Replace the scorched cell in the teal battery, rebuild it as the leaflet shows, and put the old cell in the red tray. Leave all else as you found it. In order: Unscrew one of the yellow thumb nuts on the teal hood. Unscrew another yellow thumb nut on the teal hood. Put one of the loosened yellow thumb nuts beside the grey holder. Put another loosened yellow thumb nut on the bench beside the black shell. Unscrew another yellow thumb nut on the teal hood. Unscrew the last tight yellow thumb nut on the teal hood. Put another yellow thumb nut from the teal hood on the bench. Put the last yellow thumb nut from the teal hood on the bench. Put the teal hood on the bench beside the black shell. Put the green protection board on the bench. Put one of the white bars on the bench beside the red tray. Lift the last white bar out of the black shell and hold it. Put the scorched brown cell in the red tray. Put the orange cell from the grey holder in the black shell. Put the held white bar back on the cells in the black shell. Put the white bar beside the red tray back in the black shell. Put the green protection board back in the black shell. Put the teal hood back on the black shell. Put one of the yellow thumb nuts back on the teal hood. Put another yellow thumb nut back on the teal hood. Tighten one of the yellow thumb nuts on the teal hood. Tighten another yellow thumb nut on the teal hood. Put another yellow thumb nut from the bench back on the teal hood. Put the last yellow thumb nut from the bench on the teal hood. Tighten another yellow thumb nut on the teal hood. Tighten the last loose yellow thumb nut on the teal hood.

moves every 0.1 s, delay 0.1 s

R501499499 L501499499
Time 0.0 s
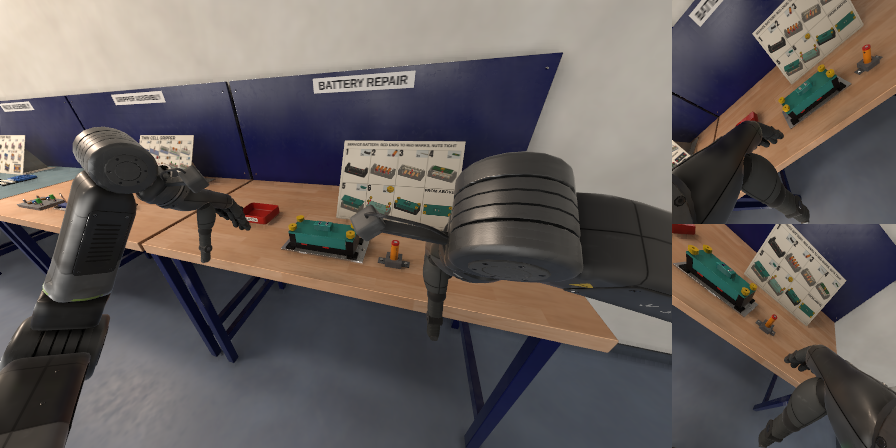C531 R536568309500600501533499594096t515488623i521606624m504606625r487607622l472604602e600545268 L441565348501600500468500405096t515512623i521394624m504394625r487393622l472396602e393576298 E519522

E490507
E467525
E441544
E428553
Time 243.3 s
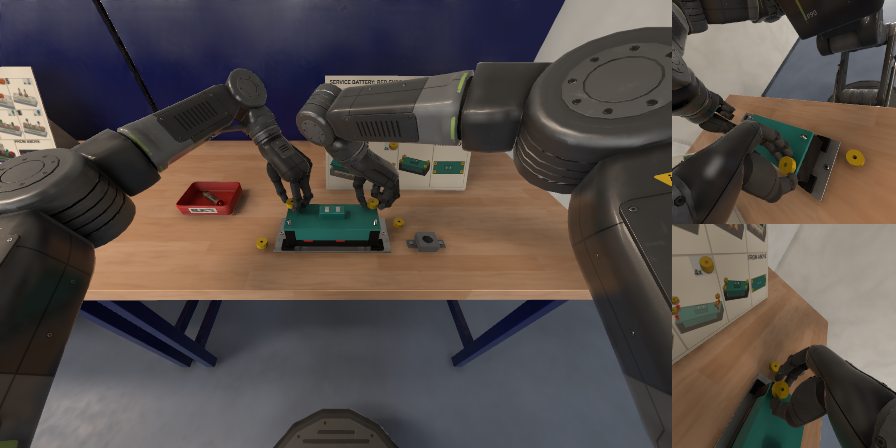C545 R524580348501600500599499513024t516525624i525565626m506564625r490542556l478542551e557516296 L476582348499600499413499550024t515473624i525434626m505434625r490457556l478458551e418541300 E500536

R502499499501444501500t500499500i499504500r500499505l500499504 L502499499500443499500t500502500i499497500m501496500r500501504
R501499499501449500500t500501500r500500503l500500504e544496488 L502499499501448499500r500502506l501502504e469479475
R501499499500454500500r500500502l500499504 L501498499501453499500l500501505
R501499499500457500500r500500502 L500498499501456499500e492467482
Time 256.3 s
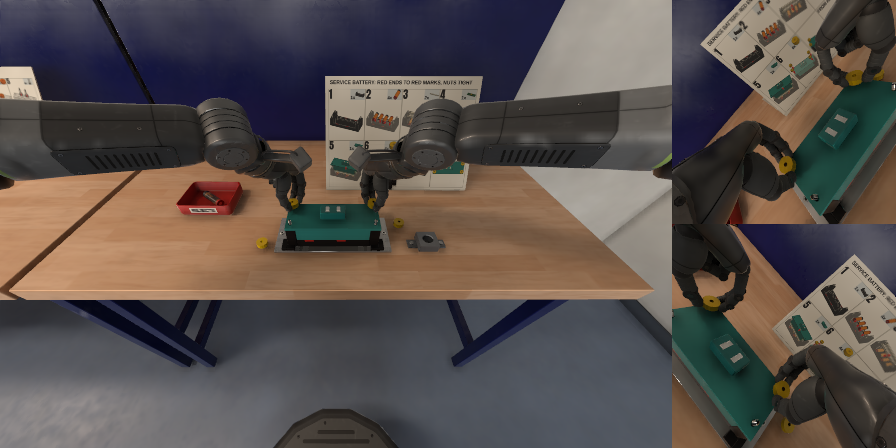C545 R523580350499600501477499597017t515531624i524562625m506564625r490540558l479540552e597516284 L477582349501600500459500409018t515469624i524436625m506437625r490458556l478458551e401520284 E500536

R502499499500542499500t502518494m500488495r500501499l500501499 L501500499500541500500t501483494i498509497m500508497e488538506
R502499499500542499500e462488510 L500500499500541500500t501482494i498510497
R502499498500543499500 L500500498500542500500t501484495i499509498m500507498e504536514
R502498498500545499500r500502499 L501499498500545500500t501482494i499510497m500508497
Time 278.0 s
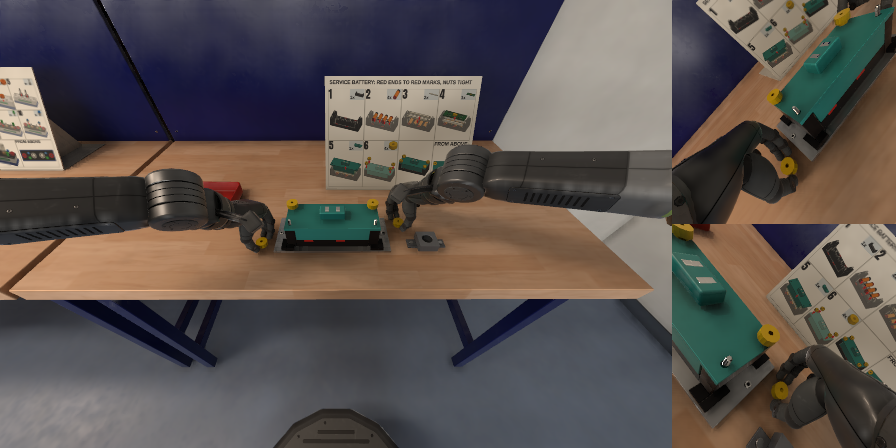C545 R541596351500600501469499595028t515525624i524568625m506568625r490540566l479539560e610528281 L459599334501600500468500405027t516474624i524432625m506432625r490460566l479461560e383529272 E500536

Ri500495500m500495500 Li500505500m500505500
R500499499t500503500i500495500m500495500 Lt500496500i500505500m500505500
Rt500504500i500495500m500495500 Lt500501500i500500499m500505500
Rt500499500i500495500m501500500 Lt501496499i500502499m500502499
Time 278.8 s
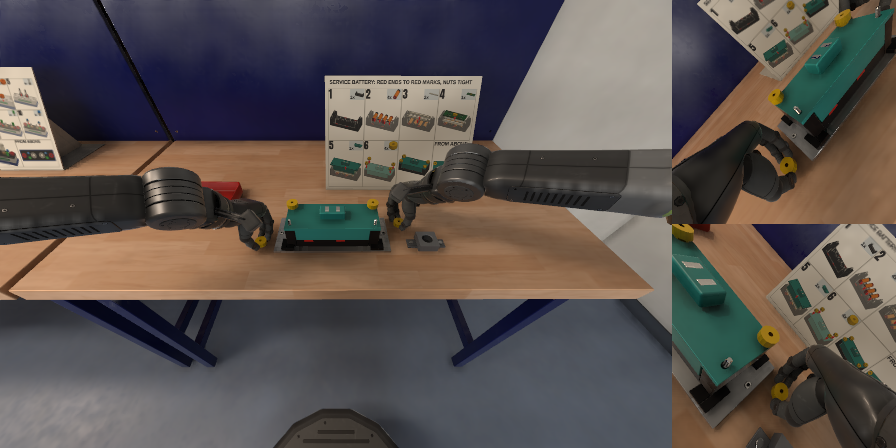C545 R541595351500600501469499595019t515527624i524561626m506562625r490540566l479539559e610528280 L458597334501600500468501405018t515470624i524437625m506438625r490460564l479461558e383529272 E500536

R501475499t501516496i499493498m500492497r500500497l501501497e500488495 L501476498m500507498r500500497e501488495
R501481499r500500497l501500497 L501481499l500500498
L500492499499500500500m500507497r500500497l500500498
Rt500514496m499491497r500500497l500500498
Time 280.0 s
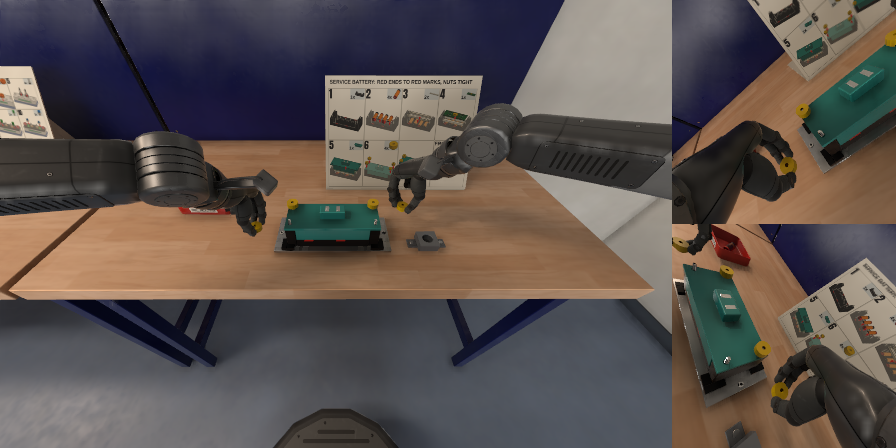C545 R540582352500600501437499578017t516529624i524560625m506561626r490540558l479540552e612527278 L459585334502600500503500400017t515470624i524437625m506438625r490458556l478458551e387521273 E500536

R491477490500454500500t501521493i498490496m500489495r500501499l500501499e491521515 L510477501500454501500t502480493i498511496e548470523
R485481487500452500500r500501499e481511520 L516481500500452501500r500499500e556475526
R479488483500450500500r500502499e474509523 L521486500500450500500m500509496e563481527
R477495480500450501500e469508525 L524492501500450500500t502481494e564490526
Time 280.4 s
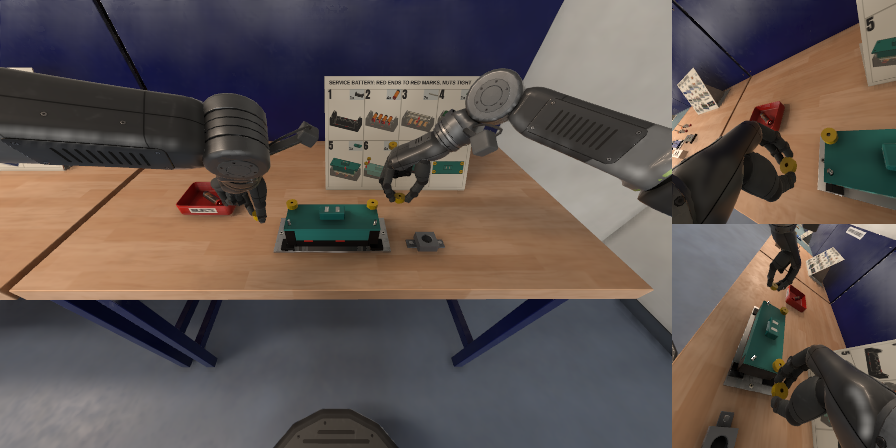C545 R534573347500600500402499522017t516529624i524560625m506561626r490542556l478541551e609536284 L463576335501600501565500424017t514470624i525438625m506438625r490457556l478458551e406509281 E500536

R475499478500450500500e465507525 L526497501499451501500e564499525
R475500478500451500500e461505524 L527500501499451501500e560507522
R480504482500462500500e468504518 L522504500500462500500e545510516
R488508488500478499500 L513508499500478500500
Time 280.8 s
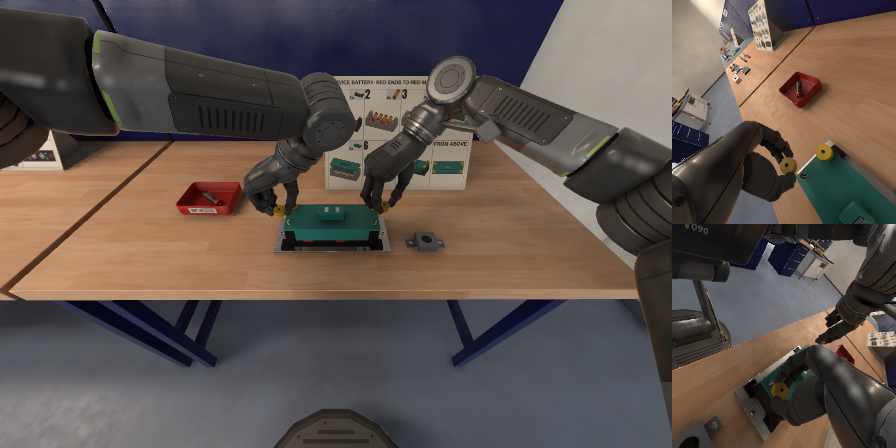C545 R524573337498600500412498452017t516529624i524560625m506561626r490543556l478542551e595539294 L474575336500600501599500485017t514470624i525438625m506438625r490457556l478458551e431507291 E500536

R494507493500490499500t501520494i498490497 L506507499500491500500
Rt500514496i499493498m500492497 L502503499500497500500
hold
hold
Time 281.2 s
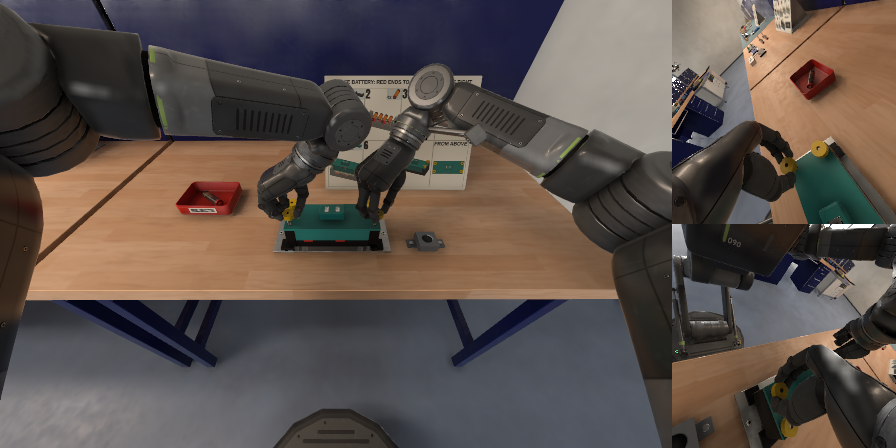C545 R522575335499600499420499441017t516529624i524560625m506561626r490543556l478542551e590540296 L476578336500600501600500499017t514470624i525438625m506438625r490457556l478458551e439510293 E500536

hold
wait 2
R499500498 L498499499
hold
R499499499
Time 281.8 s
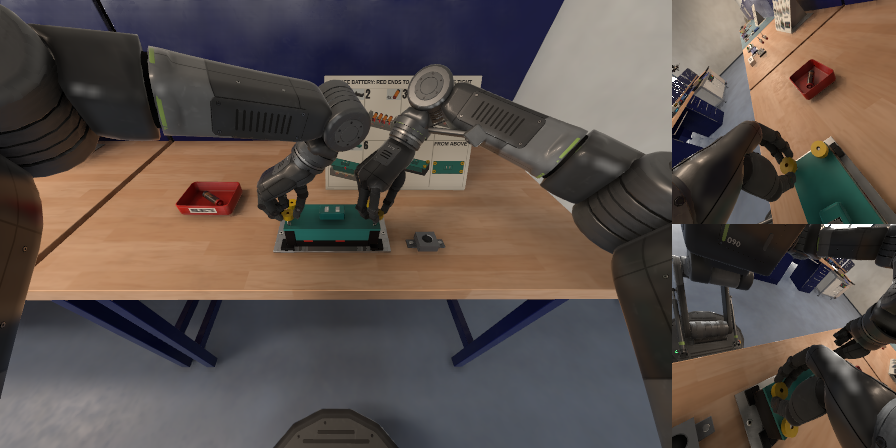C545 R522576335499600499419499441017t515529624i524560625m506561626r490543556l478542551e590540296 L476578336500600501600500499017t514470624i525438625m506438625r490457556l478458551e438510294 E500536

hold
hold
R498500498500492500500 L499501499501492500500
R497501498500484500500 L499502499501484500500t503481494
R497504499500480500500 L499504499500481500500
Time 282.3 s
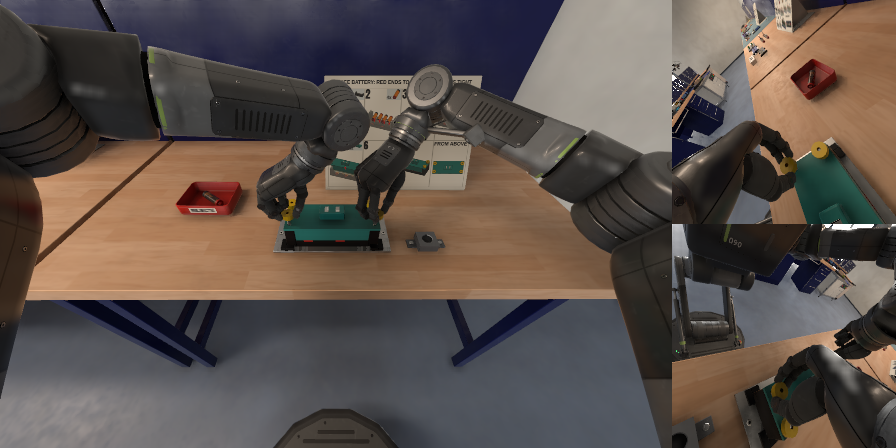C545 R521576335499600499422499438017t515529624i525560625m506561626r490543556l478542551e589540297 L476578336500600501600500503017t514470624i525438625m506438625r490457556l478458551e439510294 E500536

R499504499500480500500 L499505499500481500500e511504503
R500504499500482500500 L500504499500481500500e513501501
R500503498501484500500 L500502498500483500500e511501501
R500503498501490499500 L500501498500490500500
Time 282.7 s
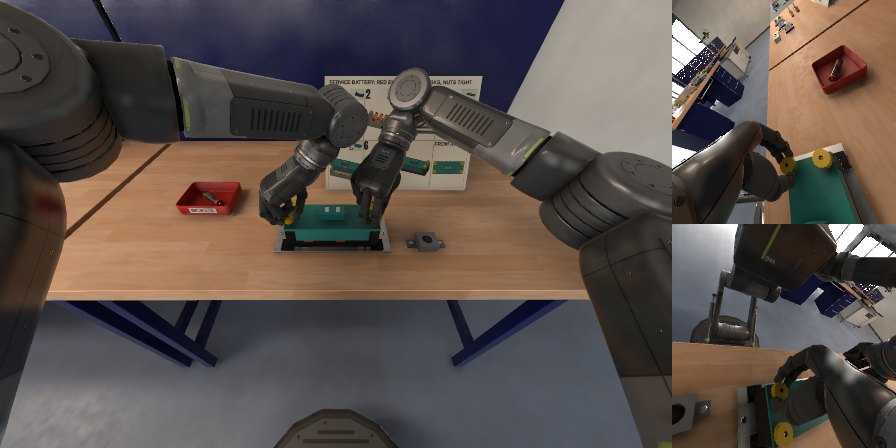C545 R521578335499600499442498418017t515529624i525560625m506562626r490543556l478542551e582542300 L476581336499600501595500531017t515470624i525438625m506438625r490457556l478458551e443512295 E500536

R499501499500496499500 L499501499
R499500499 Li497512496m500508497
Rt501516496m499491496
Rt501518494i498491497m499490495
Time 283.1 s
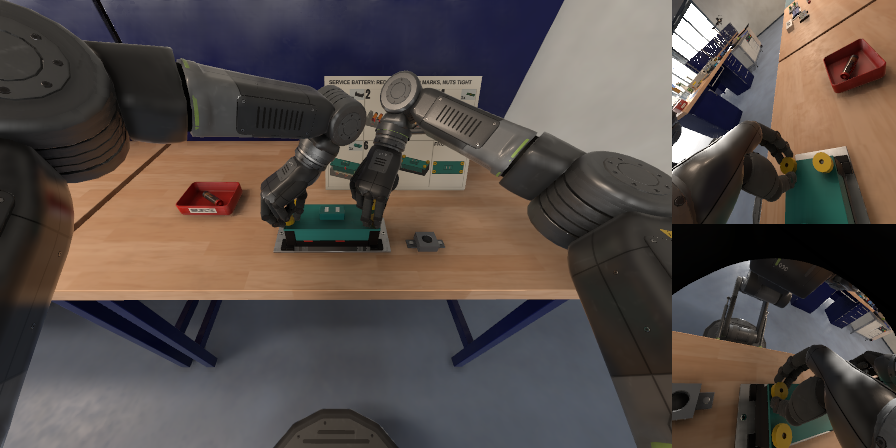C545 R521579334500600499450499413017t516528624i525560625m506561626r490543556l478542551e579542301 L475581336499600501592501539017t515470624i524438625m507438625r490457556l478458551e444513295 E500536

L499499499500500499500
Rt501520494i497490497
R499499499500504500500t501517495i498492497m500492496 L499499499500504500500
R499499499500523500500t501516496i498493498m500492497e521499493 L499500499500523500500
R499499500501544500500t501518494i498491497m500491496 L499500500500544500500
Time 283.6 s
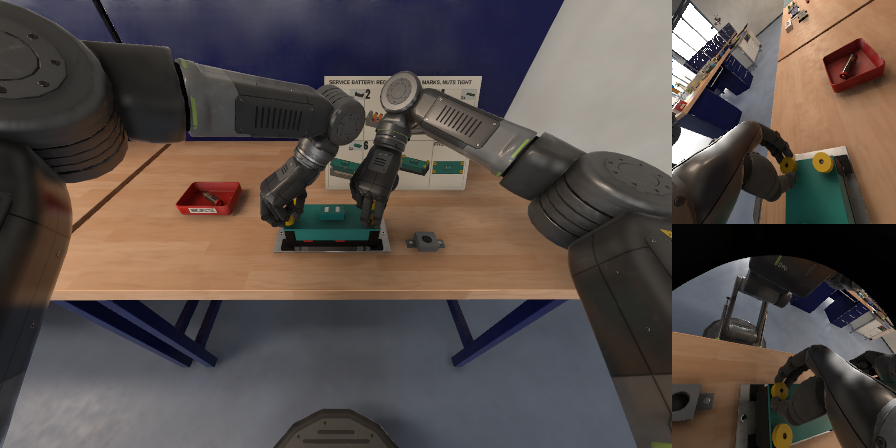C545 R521579334500600499448499414017t516528624i524560625m506561625r490543556l478542551e579542301 L475581336499600501593500537017t515470624i524438625m507438625r490457556l478458551e444513295 E500536

R500499500501555500500t500515496i498493498m500493498 L499499499500555500500e475485489
R500499500500558501500t501517495i498492497m500492497 L499500499500557500500
R500499500500556501500t501519494i498490497m500490496e542490473 L499500500500555500500e464490487
R500499500500555500500t502521493i498489496m500489495 L499500500500554500500
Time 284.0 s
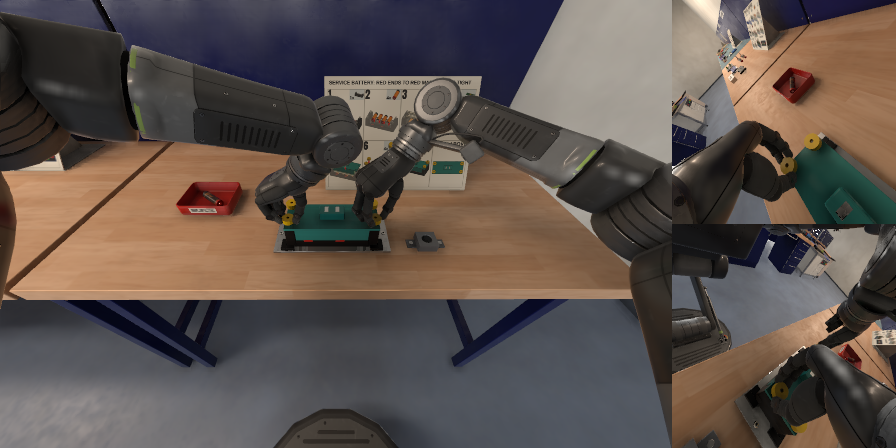C545 R521579336500600500405500470017t515529624i523561625m506561626r490543556l478542551e598541293 L476582336500600501594500466017t516470624i524438625m507439625r490457556l478458551e434507291 E500536

R500499500501550500500e524474476 L499500500500550500500e459499487
R500499499501545500500 L499500499500545499500
R500499499501543500500t502520494i499490497 L499500499500543499500
R500499499500542500500t502519494e499471490 L499500499500541500500e462512488
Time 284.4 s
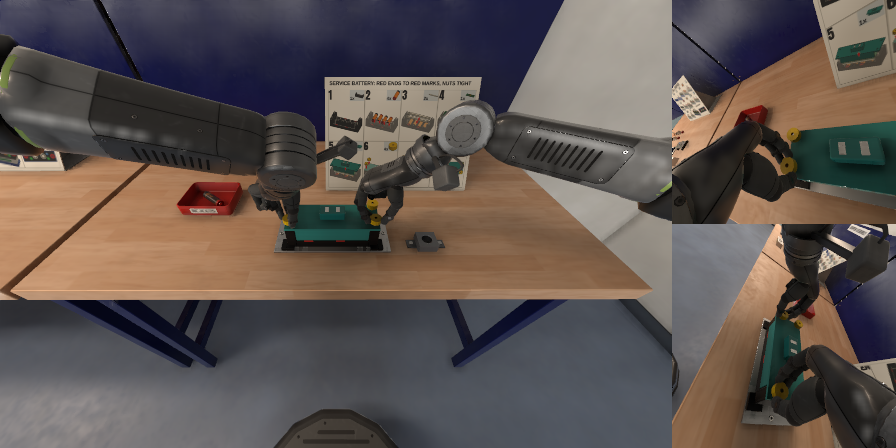C545 R522579337500600500409499541017t515529624i523560625m506561625r490543556l478542551e608532283 L476582337501600500547500412017t516470624i524438625m507439625r490457556l478458551e417507286 E500536

R500499499500541500500t502521493i498490496 L500499499500540500500
R500499498500541500500e484472499 L500499499500541500500
R500500498501543499500e476469502 L500500499500543499500e467520488
R500500498501544499500 L500500498500543499500
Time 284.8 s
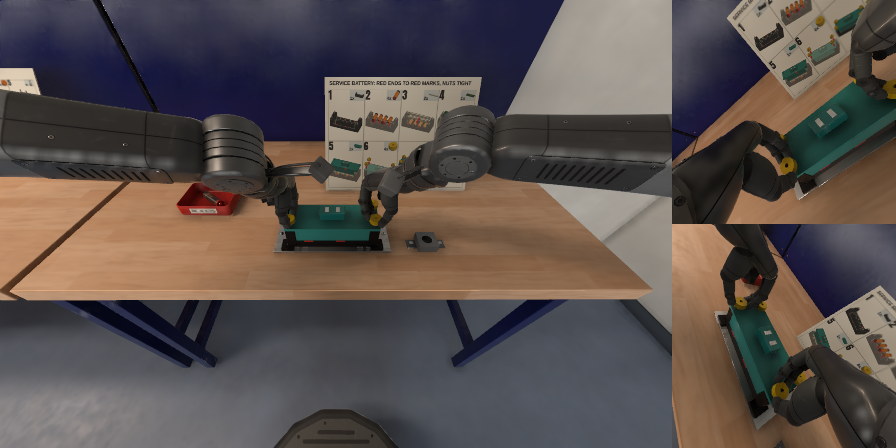C545 R522579337499600500449499586017t514529624i524560625m506562626r490543556l478542551e606520280 L477582336501600500488500401017t516470624i524438625m507439625r490457556l478458551e402513281 E500536

R500500498500543499500e466477510 L500499498500542500500
R500500498500542499500 L500499499500541500500
R500500498500540499500t505520494m500487495 L500500499500539500500
R500500498500540499500e460488512 L500500499500540500500t501480493m499507497
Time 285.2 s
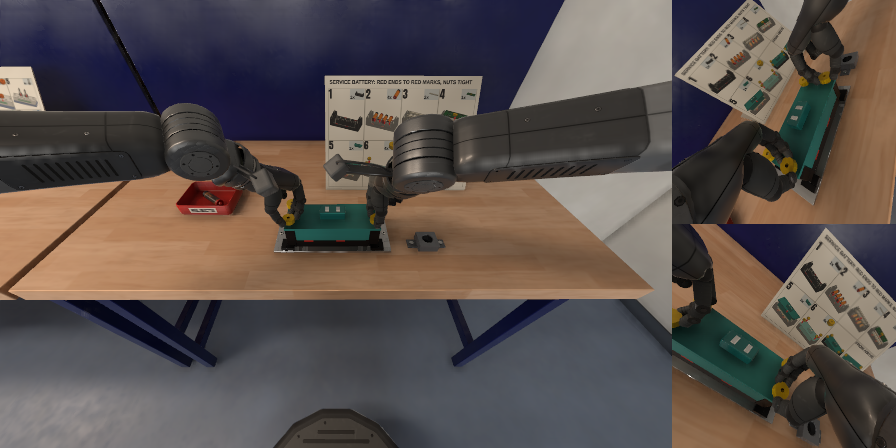C545 R523579336499600501508499600017t514530624i524560625m506562626r490543556l478542551e593510283 L477581335501600499433500426017t516470624i524438625m507439625r490457556l478458551e392521278 E500536

R500500498499541499500 L500500499500542500500
R500500498499544499500 L500500499500544500500
R500500498499549499500e455500513 L500500499500549500500
R499500498499553499500 L500500499500553500500
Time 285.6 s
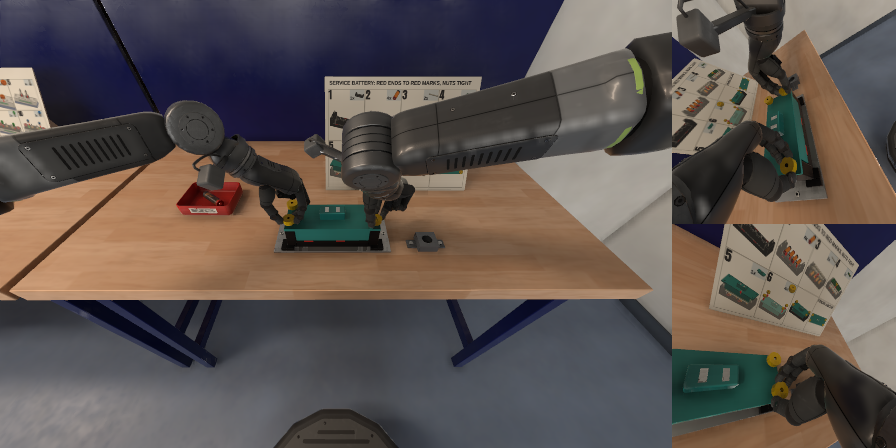C545 R524579336500600501564499577017t516530624i524561625m507562626r490543556l478542551e577507288 L477582335500600499403500477017t515470624i524438625m506439625r490457556l478458551e393533284 E500536

R499500498499555499500e457509512 L500500499500555500500
R499500498500557500500 L500500499500557500500t500481494
R499500498500557500500 L499500499501557501500e550504527
R499500498499552500500 L500500499501553501500
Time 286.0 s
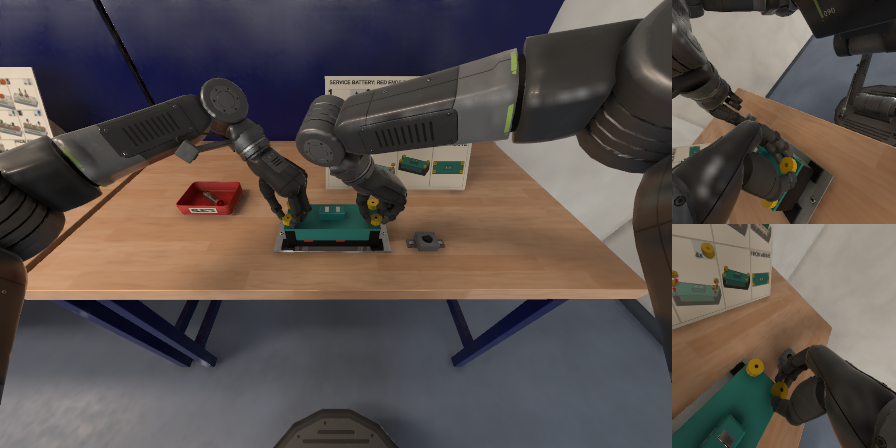C545 R524579335501600501600499509017t516530624i524561625m507562626r490543556l478542551e561509293 L476581335500600499415501552017t515470624i524438625m506438625r490457556l478458551e407540295 E500536

R499500499499532500500 L500500499500532501500
L500500499500512501500
hold
hold
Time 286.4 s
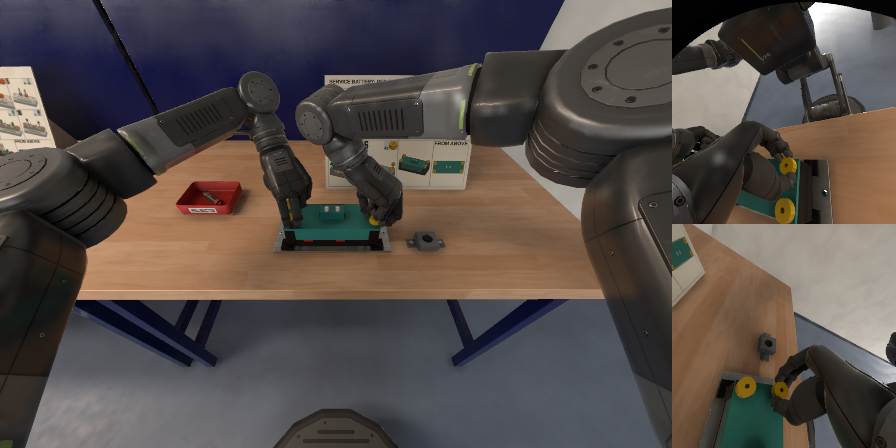C545 R523579334501600500592499461017t516529624i524561625m507562626r490543556l478542551e556514296 L476581335500600499450501587017t514470624i524438625m506438625r490457556l478458551e419540300 E500536

Rt501514496i499492498m499492497 Lt501486496i499508497m500505498
Rt500504499i500498499m500497499 Lt500496499i500502499m500502499
Rt500499500i500501500m500501500 Lt500501500i500499500m500499500
R499500498499496500500t500499500i499501500m501501500 L499500499500496501500t500501500i500499500m500499500
R500500498499477500500t500498500i499502500m500502500 L499500499500476500500t500502500i499498500m500498500e479497492
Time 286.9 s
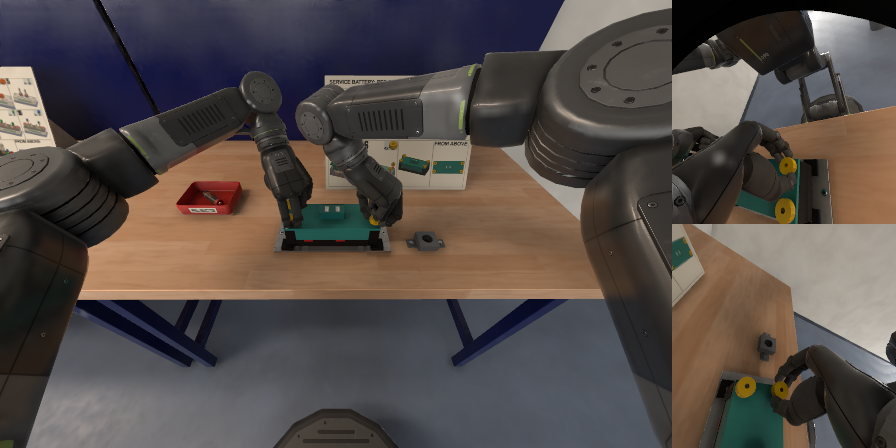C545 R523579334501600500592499461019t516529624i524562625m506563626r490543556l478542551e556515296 L476581335499600499451500587019t514471624i524437625m506437625r490457556l478458551e420540300 E500536

R500500499500456500500t500498500i500502500m500502500 L500500499501456500500t500502500i500498500m500498500
R499498499500445500500t500494500i500507500m500508500r500499502l500499501e522482489 L500499499501445500500t501506500i499493500m500493500r500501502l500501501
R500498499500442500500t499493500i500507500m500509499r500498504l500499504 L501499499500442500500t501505500i500493500m500493500r500503503l500502504e453495472
R501498499500444500500t499496500i500506500m500507499r500499503l501498504 L501498499500443499500i500495500m501494500r500502506l500501503
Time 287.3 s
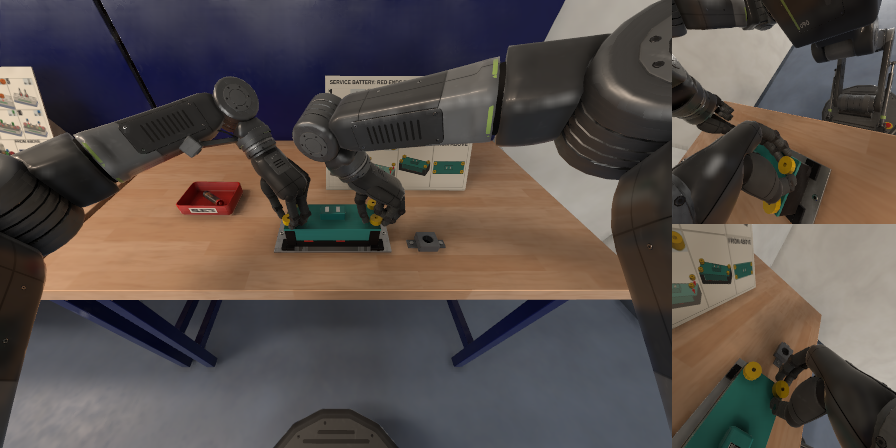C545 R524580335501600500599499513025t516526624i524566626m507566626r490543556l478541551e562510293 L476582335498600499413499550025t514474624i524434625m506434625r490457556l478458551e407539294 E500536

R501499498500447500500t499499500m500502500r500499506l501499505 L502498499501446499500m501498500r500500505l501501505e468482472
R501499498501451500500i500501500m500499500l500500502 L502497499501450499500r500500504e478473475
R501499499501456500500t500501500l500500502e539502489 L502497499501455499500l500500503
R501499499500458500500r500500502l500500502 L501498499501457499500r500500502l500500502
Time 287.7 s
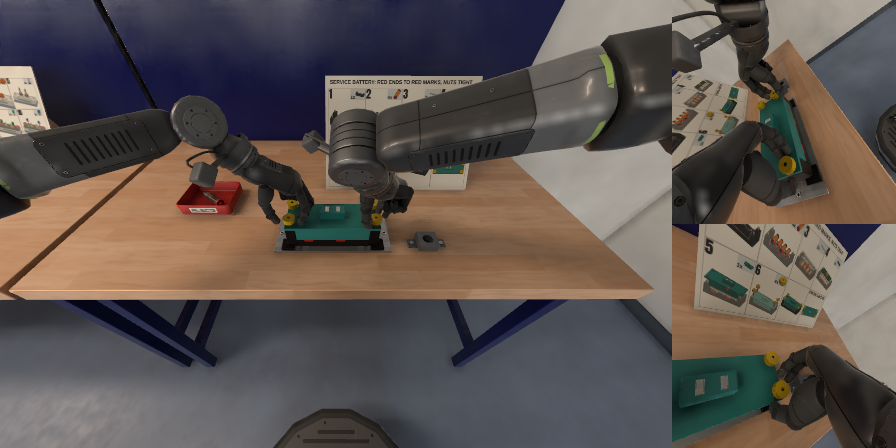C545 R524579336501600501561499579035t515522624i524572626m507572625r490541562l479540556e578507288 L477582335499600499403499474034t514478624i524429625m507428625r490459562l479460556e393531283 E500536

R502499500500459500500r500500502 L501498499501459499500t501500500r500500502l500500502
R502500500500461501500l500500502e538514489 L501499499500460499500r500500502e510469493
R502500500500460501500r500500502 L501499499500459500500e515474499
R501499499500458500500 L501498499500457500500r500501501e516491509
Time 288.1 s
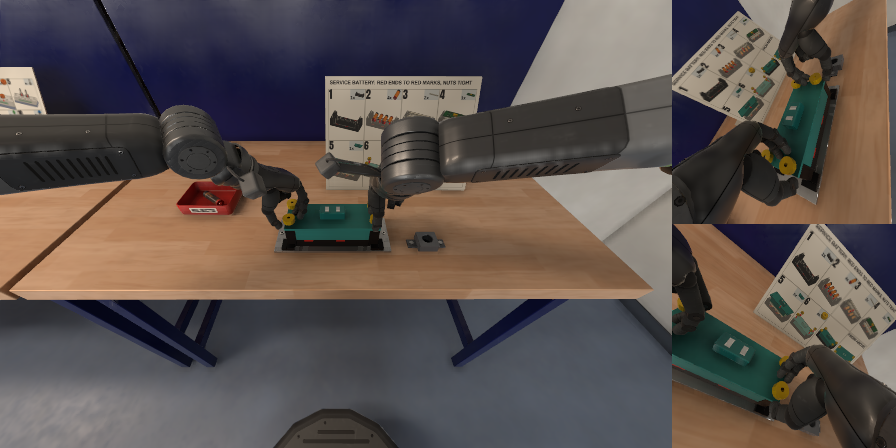C545 R523579337500600501505499600034t515522624i524572625m507572625r490541565l478540558e594511284 L477582336501600499435500424034t515478624i524429625m507428625r490459565l478460559e393519278 E500536

R501500499500456500500l501500501 L501499499500455500500l501501501e518503517
R501499500500457501500 L501499500500456500500
R501499500499459501500 L501499499500459500500
R501499500500460500500 L500498499500459501500
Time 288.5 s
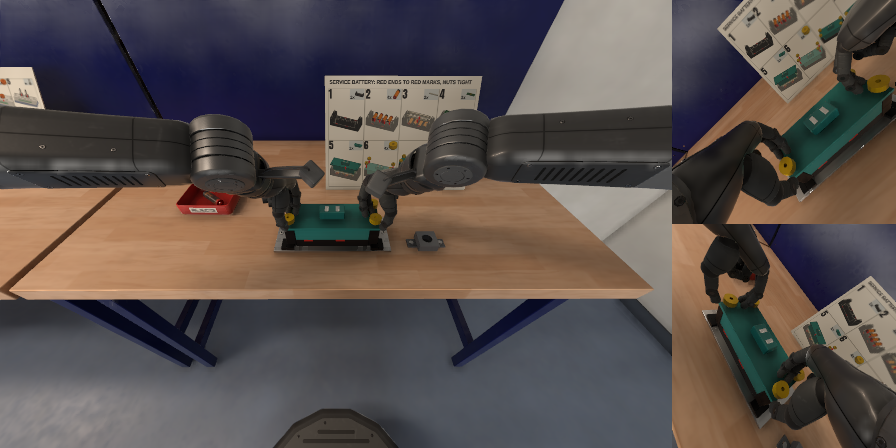C545 R522579336500600501445499584034t515522624i524572625m507572625r490541566l479540559e606519280 L477582336502600500492500400034t515478624i524429625m507429625r490460566l479461560e401516283 E500536

R500500499500460500500 L500499498500459501500
R500499499500459500500 L500499498499458500500e541489514
R500499499500457500500 L500499498499457500500
R500499499500452500500 L499499499499452500500e545493512
